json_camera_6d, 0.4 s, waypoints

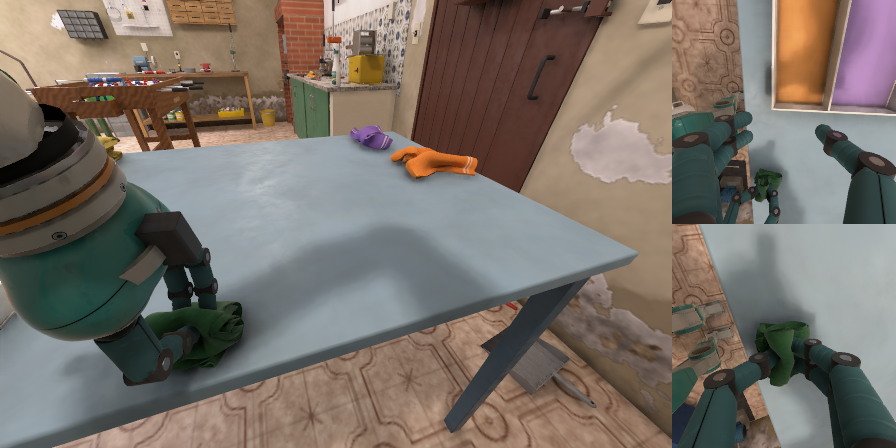R -134 89 221, -4 66 75, -15 -75 65, 5, tips 0 -11 144, 12 11 145, -12 12 146. L -345 36 155, 0 83 56, -29 -54 79, 69, tips 0 44 145, 12 -43 147, -12 -43 147. Base. Head -17 34. Camera 235, 0 -82 -57
{"right": {"position": [-0.134, 0.089, 0.221], "rotation": [-0.988, 0.089, -0.128, -0.151, -0.746, 0.649], "gripper": 0.005, "thumb": [0.000, -0.011, 0.144], "index": [0.012, 0.011, 0.145], "middle": [-0.012, 0.012, 0.146]}, "left": {"position": [-0.345, 0.036, 0.155], "rotation": [-0.956, 0.167, -0.240, -0.292, -0.537, 0.791], "gripper": 0.069, "thumb": [0.000, 0.044, 0.145], "index": [0.012, -0.043, 0.147], "middle": [-0.012, -0.043, 0.147]}, "base": [0.000, 0.000, 0.000], "head": [-0.302, 0.601]}

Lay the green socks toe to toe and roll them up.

{"right": {"position": [-0.135, 0.088, 0.222], "rotation": [-0.988, 0.092, -0.126, -0.155, -0.686, 0.711], "gripper": 0.016, "thumb": [0.000, -0.018, 0.146], "index": [0.012, 0.017, 0.147], "middle": [-0.012, 0.017, 0.147]}, "left": {"position": [-0.345, 0.036, 0.155], "rotation": [-0.954, 0.172, -0.247, -0.301, -0.535, 0.789], "gripper": 0.069, "thumb": [0.000, 0.044, 0.145], "index": [0.012, -0.043, 0.147], "middle": [-0.012, -0.043, 0.147]}, "base": [0.000, 0.000, 0.000], "head": [-0.300, 0.599]}
